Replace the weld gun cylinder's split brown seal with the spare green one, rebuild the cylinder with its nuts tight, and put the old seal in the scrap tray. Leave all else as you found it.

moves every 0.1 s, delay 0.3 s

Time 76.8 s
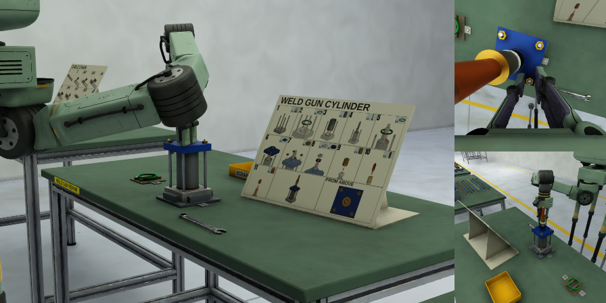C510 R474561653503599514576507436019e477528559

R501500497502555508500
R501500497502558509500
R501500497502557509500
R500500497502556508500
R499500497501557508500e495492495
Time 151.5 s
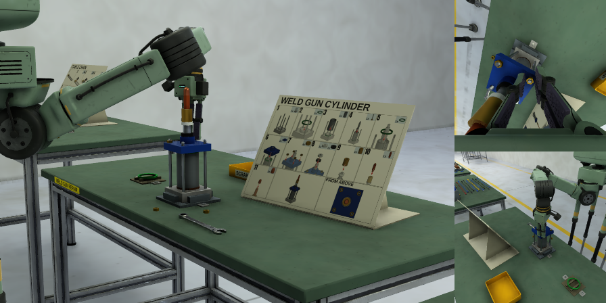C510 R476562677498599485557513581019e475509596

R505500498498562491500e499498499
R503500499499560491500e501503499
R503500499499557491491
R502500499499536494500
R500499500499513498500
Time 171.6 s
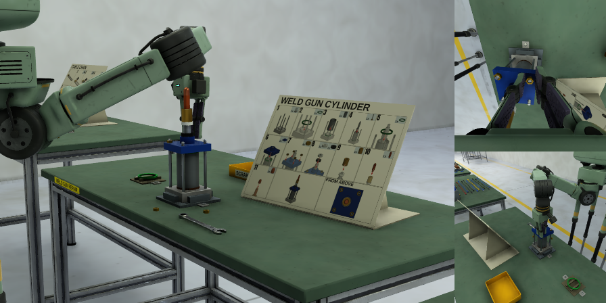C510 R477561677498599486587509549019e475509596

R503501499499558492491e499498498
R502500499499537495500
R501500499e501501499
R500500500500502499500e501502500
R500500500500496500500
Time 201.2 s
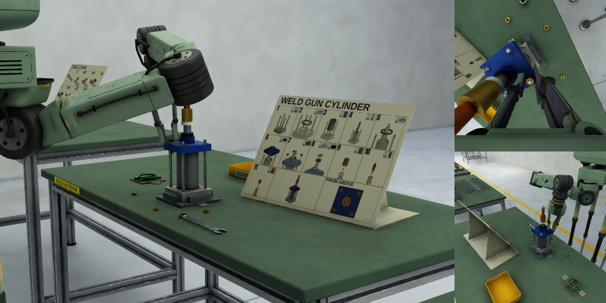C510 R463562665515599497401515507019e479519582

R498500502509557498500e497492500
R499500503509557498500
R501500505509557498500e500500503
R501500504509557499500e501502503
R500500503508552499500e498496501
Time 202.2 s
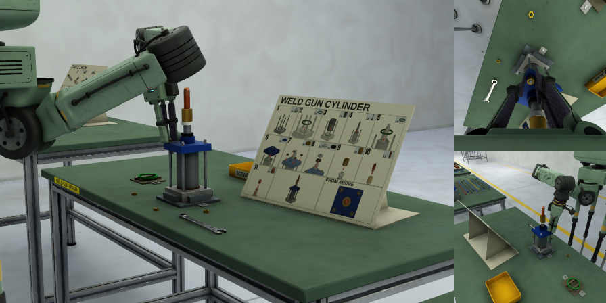C510 R461562667514599497543497590019e475509582

hold
hold
hold
hold
hold
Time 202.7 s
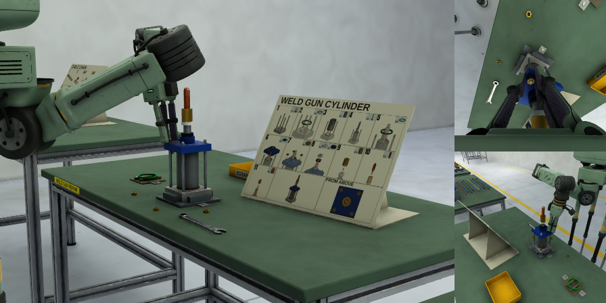C510 R462562667515599497544496590016e475508581

R499500499499497500500
R499500498496477501500
R499500497493456501500
R499500496492446502500
R500500496491443502500
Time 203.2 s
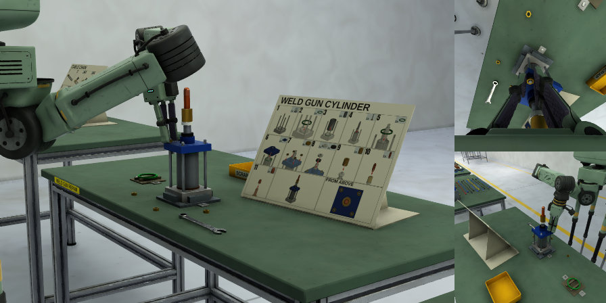C510 R462562667515599497543496590013e475509581

R501500496490443502500
R501500497490443501500e501503500
R502500497491444501500e500500498
R502500497491444501500
R503500498491443501500e500500499
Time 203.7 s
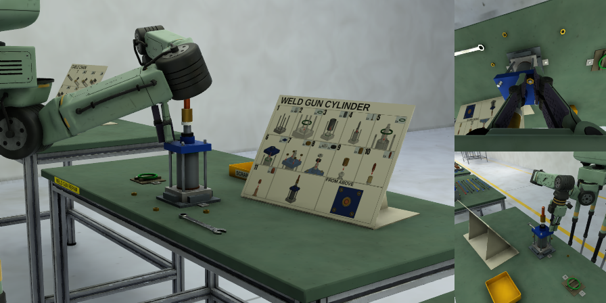C510 R462562666515599498453509588013e479518582

R503500499491448501510
R502500499494466501506
hold
hold
R499500500501504499500e498495499
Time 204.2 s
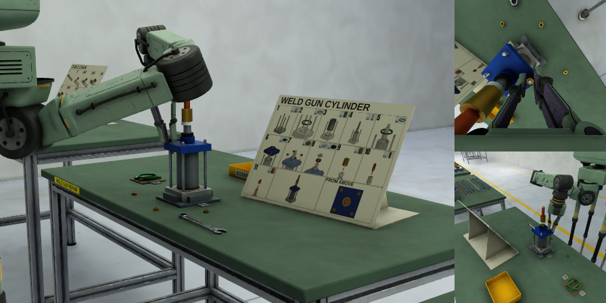C510 R463562665515599498401515505014e479519581

R499500500503523499500
R498500500506544499500
R497500501508555499500
R497501501509557498500
R498500502509557498500
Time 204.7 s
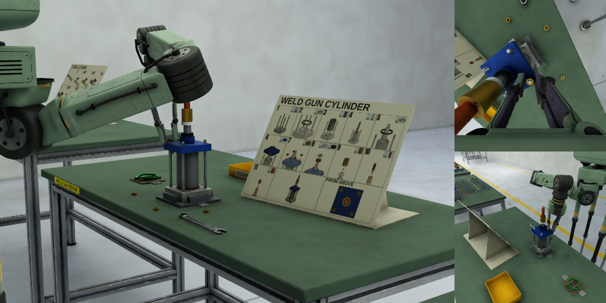C510 R463562665515599497401515507019e479518581

R498500502509555499500e497494501
R499500503509556499500e500500502
R500501503509557499500e503506504
R500500503508556499500
R500500503508552499491e501502504
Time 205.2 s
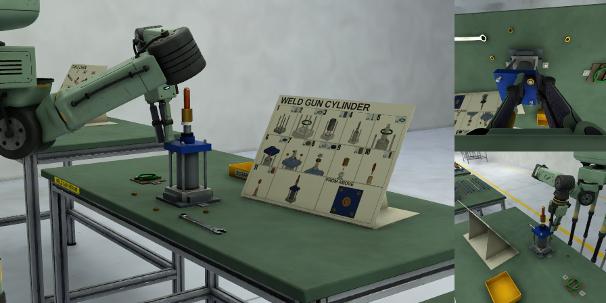C510 R462562666515599497455509589019e475510580

R500499502505534499500e503507503
R500500501502513500500
R500500499
R500500499499496500500
R499500498496476500500
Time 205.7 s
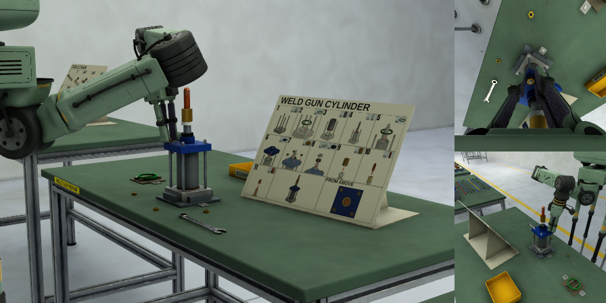C510 R462562667515599498542496590014e476512582

R499500497493456501497
R500500496492445502497
R500500496491443502497e504509499
R501500496491444501497e501501497
R501500497491444501506e502505499
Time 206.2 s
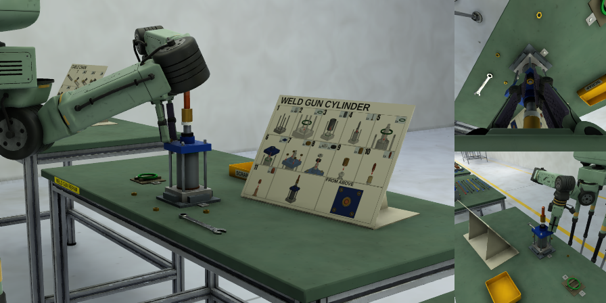C510 R461562667515599497514501599013e478515583

R502500497491444502500e500501497
R503500498491444502500e499499498
R503500498491444501500
R503500499492446501510e502506502
R502500499495466500506
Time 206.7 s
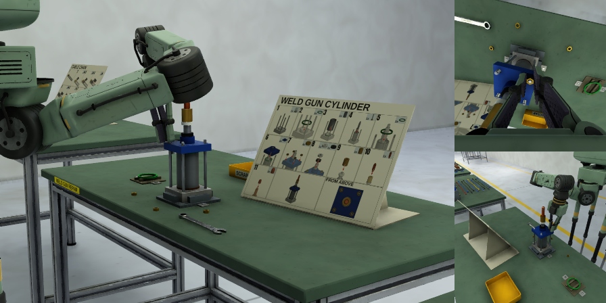C510 R462562665514599498422513561013e479519582

hold
R500500500499498500500
R500500501500504500500
R498500501503523499500
R497500500507544499500
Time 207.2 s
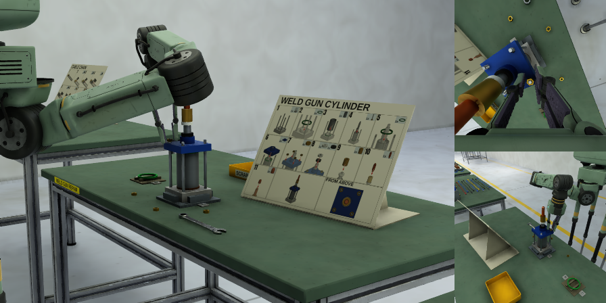C510 R463562665515599498401515494019e480520581

R497500500508555499500
R498501501508557499500
R498500502509557498500
R499500502509557498500e496491499
R499500502509558499500
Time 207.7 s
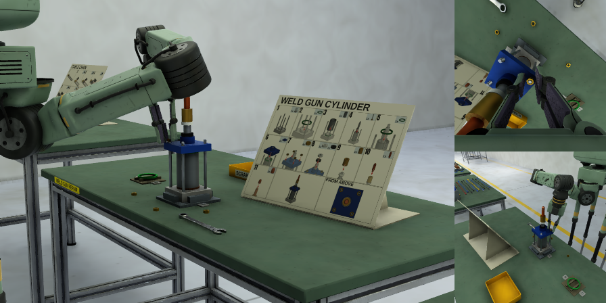C510 R462562665515599497412514545019e478516581

R499501503509557499500e500499503
R500500503509557498500e501501503
R500500503508553499500e501502503
R500500502505534500500
hold
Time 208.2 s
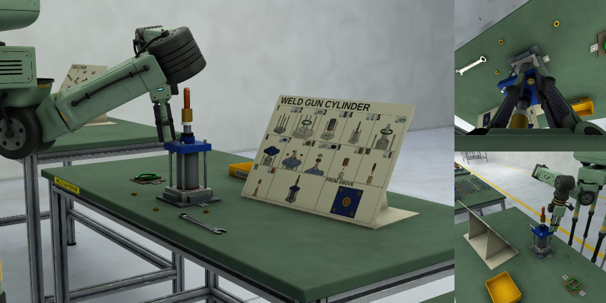C510 R462562666515599497495503600019e475510581

hold
hold
R500500500500500500491
hold
hold
hold
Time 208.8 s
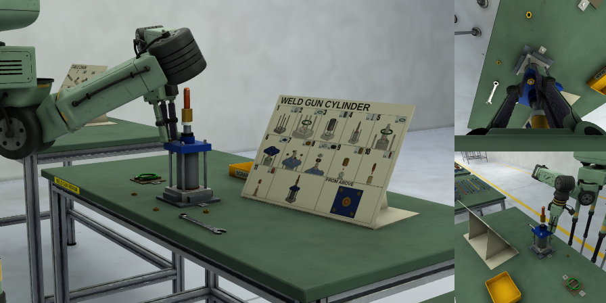C510 R461562667514599497544496590019e475510582

hold
hold
R500500498498488500497
R500500497495466501497
R500499497492450501497
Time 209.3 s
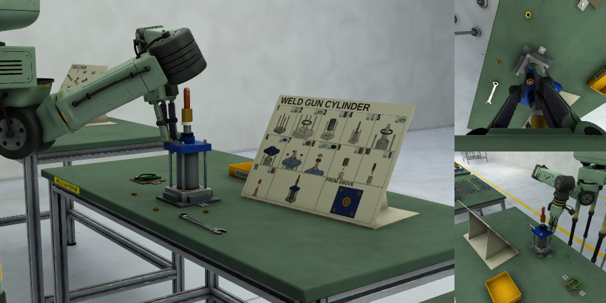C510 R462562667514599498544496590013e475510582

R500500496491443501506
R501500496491442501500e505514502
R501500497491444502500e501503499
R502500497490443501500
R502500497491443501500e500500499
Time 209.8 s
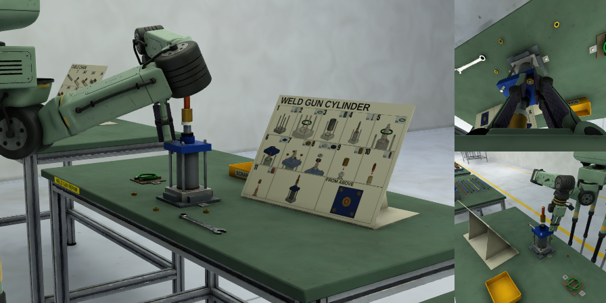C510 R462562666515599498473506596013e478516582

R503500498491442501500e500500498
R503500498491443501500
R502500499493456501510
R501500499496478500506
R500500500499494500500
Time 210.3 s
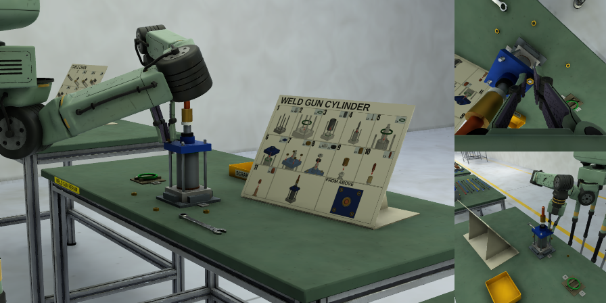C510 R463561665515599498404515524013e479518581

hold
R500500501501512500500
R499500500505534499500
R497500501508550498500
R497500501509557498500
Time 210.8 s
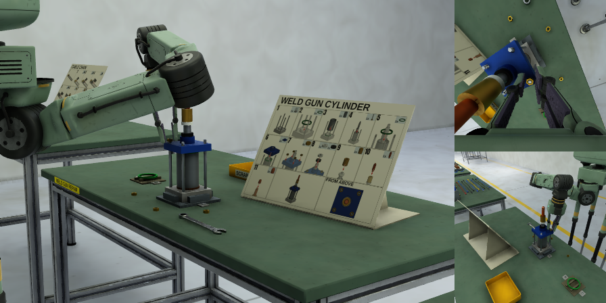C510 R463561665514599498401514495019e480521582

R497501502508557499500e491478496
R498501502508556499500
R499500502509557499500e496492500
R499499502509557499500e500499500
R500500503509556499500e500499502
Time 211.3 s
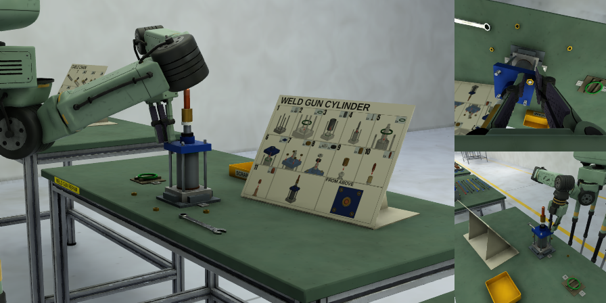C510 R462562666515599497438512577019e477513581

R500500503508556498500e500499503
R500500502507545499490
R501500501504522499500
hold
R500500500
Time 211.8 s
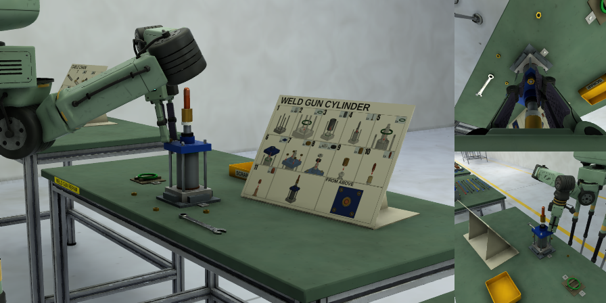C510 R461562667515599497534498594019e476510582

hold
hold
R499500499498488501500
R499500498494466501500
R499500497492449502500
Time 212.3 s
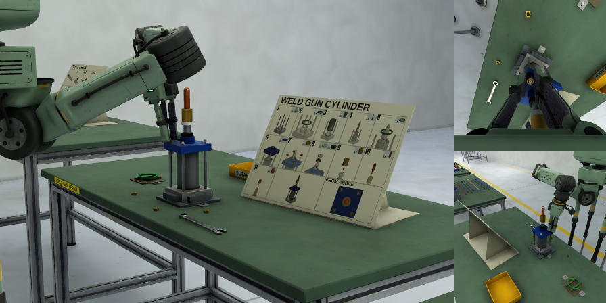C510 R462562667515599498544495590013e475509581

R500500496491443502500
R500500496491443502500
R501500497491443501500e503507500
R501500497491443501500e500501499
R502500497491443501500e499499498
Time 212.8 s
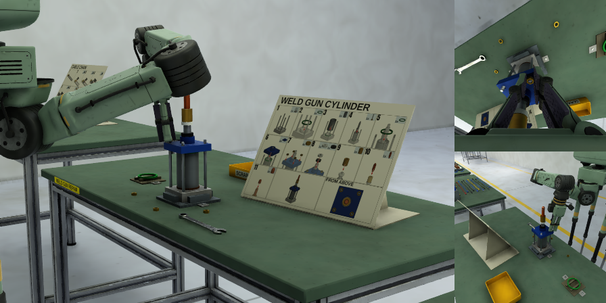C510 R462562666515599498473506596013e478516582

R503500498490443501500e499498499
R503500498490443501500
R502500499493455501510
R501500499496478501506
hold
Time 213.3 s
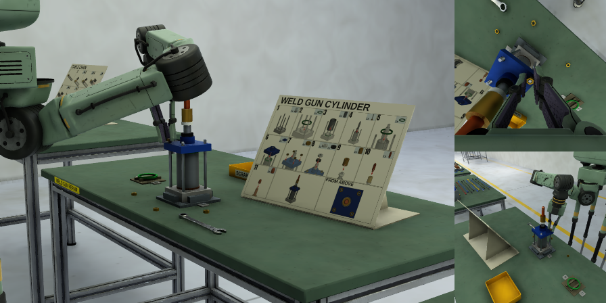C510 R463561665515599498404515523013e479518581

hold
R500500500502513499500
R499500500506535499500
R497500501508551499500e493481495
R497500501508557498500
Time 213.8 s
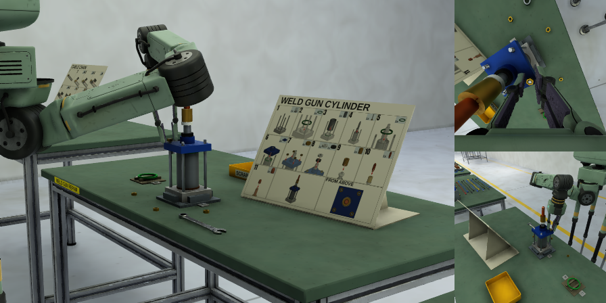C510 R463561665514599497401514495019e480521582

R497501502508557498500
R498501502509557499500
R499500502509557499500e498495500
R499499503509556499500e500499502
R499500503509558499500e502505504
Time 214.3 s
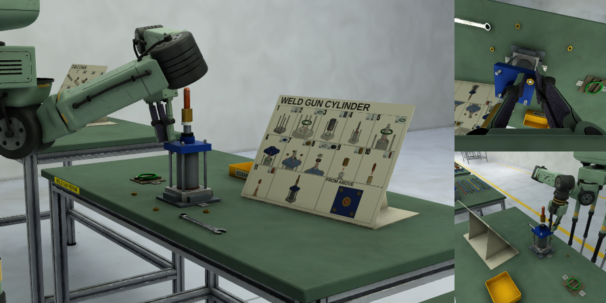C510 R462562666515599497438512578019e476512581

R500500503508556498500
R501500502507544499500
R501500501504523499500
hold
hold
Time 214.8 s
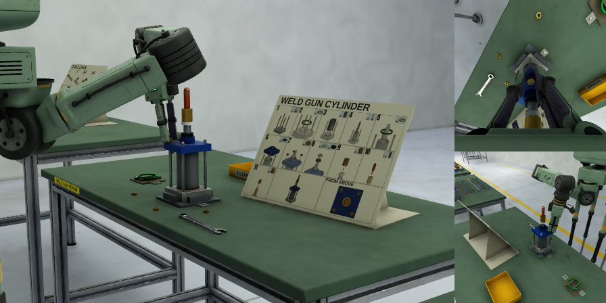C510 R461562667515599497534498594019e475510581

hold
R499500500500500500491
hold
R500500500
hold
hold
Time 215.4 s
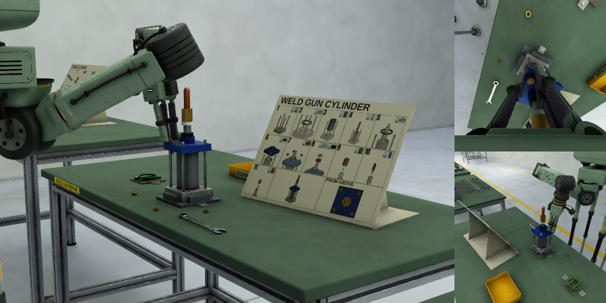C510 R462562667515599497545496589019e474508581

hold
R500499499498487501497
R499499497494465501497
R499499497492449501497
R500499496491445501506
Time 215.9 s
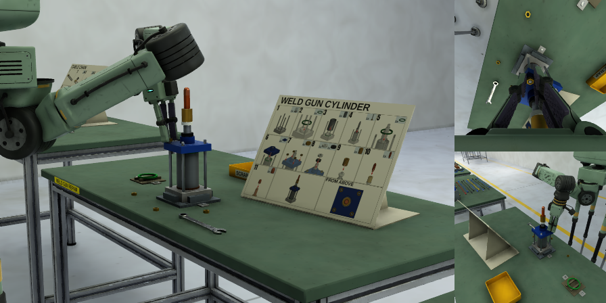C510 R462562667515599498545495589013e474508581

R501499496491443502500
R501500497491444502500e505513502
R502500497491444501500e501503499
R502500497491444501500
R503500498491443501500e500500499
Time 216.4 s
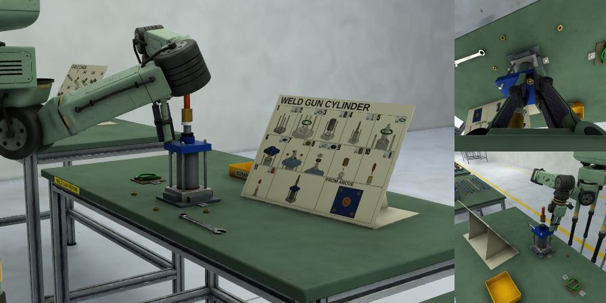C510 R462561666515599498463507592013e478517582

R503500499491442501500e499497499
R502500499493456500510
R501500499496478500506
hold
hold
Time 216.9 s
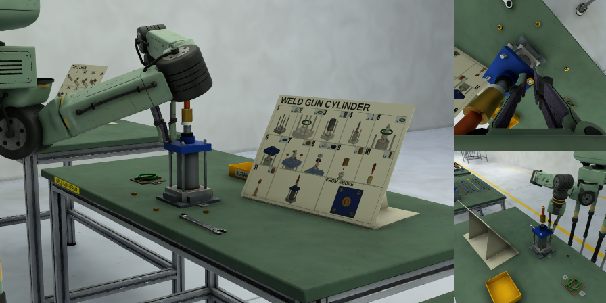C510 R463561665514599498402514513013e479518581

R500500501502513500500
R499500501505535499500
R498500500507551498500
R497500501509556498500
R497501502509557499500
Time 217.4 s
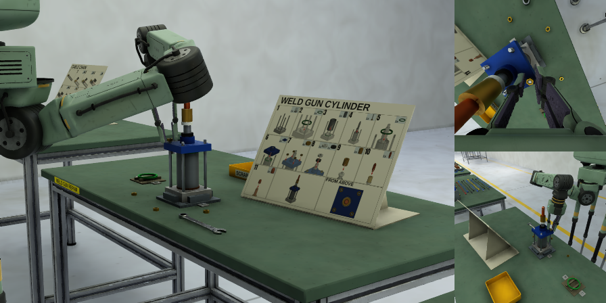C510 R463561665514599497401514500019e479519582

R498501502509557499500e496491500
R498500502509558499500e498495501
R499500503509557499500e499498502
R500500503509557499500e500500503
R500500503508556499500e501502503
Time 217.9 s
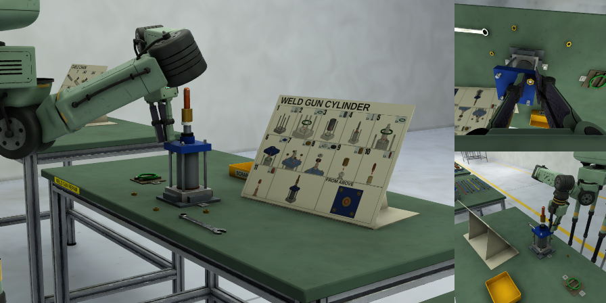C510 R462562666515599497446511584019e476511580

R500500502507545499491e503507504
R500500501503523499500
hold
hold
hold
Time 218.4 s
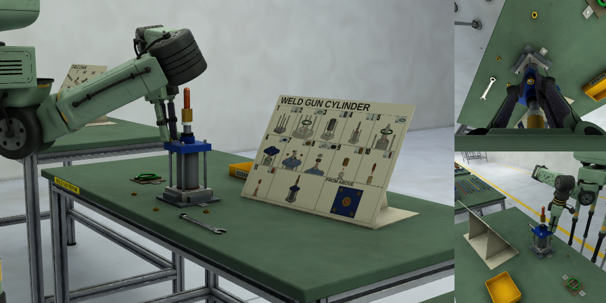C510 R461562667514599497539497592017e476511582

R500500499500500500497
R500500498498487500497
R499499497495465501497
R499499497492450502506
R500499496491444502500
R501500496491443501500e502505499
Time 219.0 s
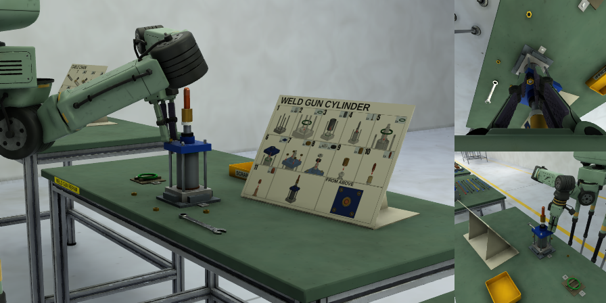C510 R462562667515599497538497592013e476512582

R501500497491443501500e501502498
R502500497491442501500e498496497
R502500497491443502500e499499498
R503500498491443501500
R503500499491444501500
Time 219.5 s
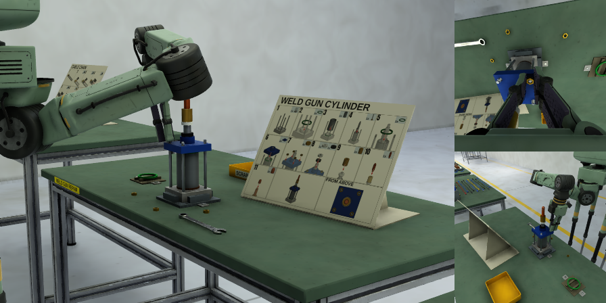C510 R462561666515599498445510583013e479518582

R502500499493456501510e501503502
R501500499496479500506
hold
R500500501500499500500
R500500501502512500500
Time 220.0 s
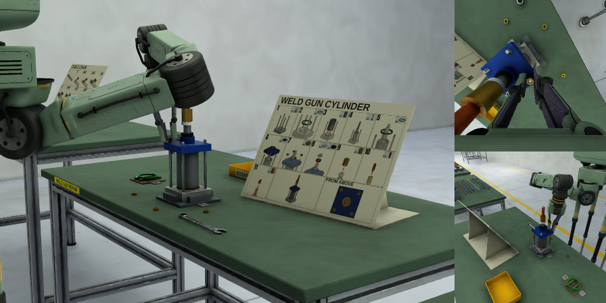C510 R463561665514599498401514499014e480521582

R498500500505535499500
R497500500508551498500
R497500501509557498500
R498501501509557499500
R499500502509557499500e494487499
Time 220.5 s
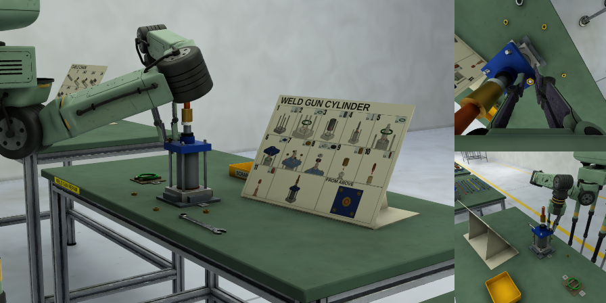C510 R463561665515599497402515515019e479518582

R499500502508556499500e498495502
R499500503508555499500
R499500503509556499500e500501503
R500500503509556498500e501502502
R501501502507543499500e501503503
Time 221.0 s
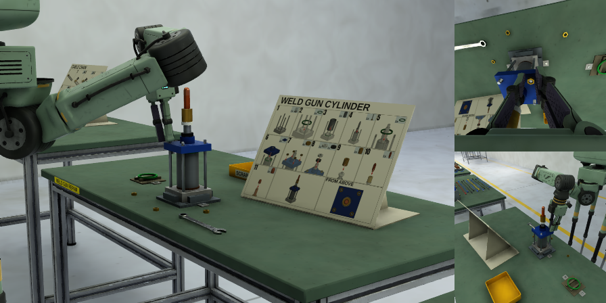C510 R462561666515599497465508593019e476511581

R500500501503522500500
R500500501501506500500
hold
R500500500
R499500500500500500490
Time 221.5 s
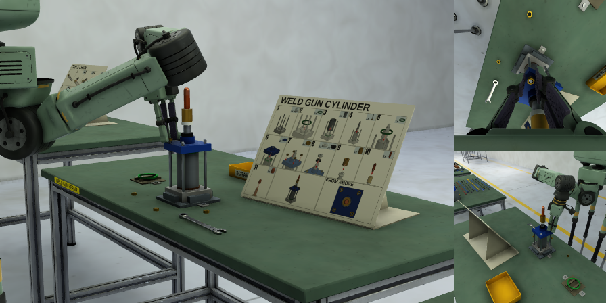C510 R462561667514599497544496590019e476510582

hold
R500500500
hold
hold
hold
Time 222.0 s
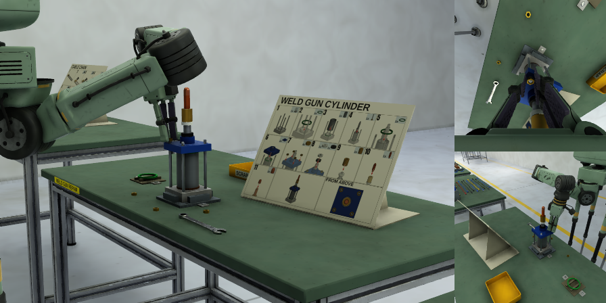C510 R462561667515599497545496589014e476510582

R500500498498487500500
R500500497495465501500
R500499496492449502500
R500499496491444501500
R501500496491443501500e504511503
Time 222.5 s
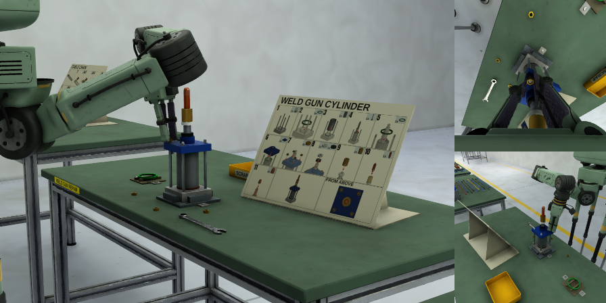C510 R461561667515599498532497595013e476511582

R502500497491444501500e501502499
R502500497490443501500e501502500
R503500497490443501500e499497498
R503500498491443501500e500501499
R503500499491443501500
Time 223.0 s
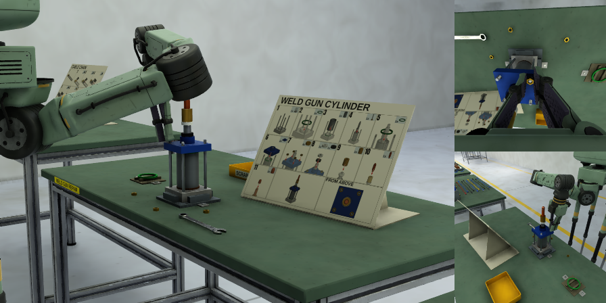C510 R462561666514599498437511577013e479518582

R502500499493455501510
R501500500496478500506
hold
R500500500
R500500500502512500500
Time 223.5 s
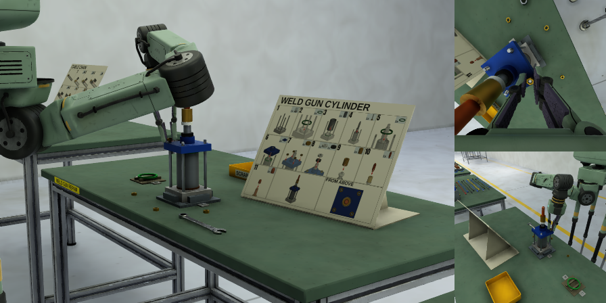C510 R463561665514599498401514495014e480521582

R499500500505534499500
R497500500508551499500
R497500501509556499500
R498500502509558499500e491478496
R498501502508556499500
